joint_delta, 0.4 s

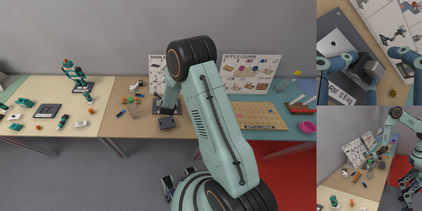R joints -5 44 120 32 -42 55, 543 -39 80, 69 -29 -67, -5 -93 36, 53, tips 0 -29 146, 37 21 147, -25 20 150. Torso joints 262. Base. Camera 42 188 780, 55 -18 -82, -30 -95 0

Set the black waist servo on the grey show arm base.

R501516492497495500485t500509497i500500500m509489497
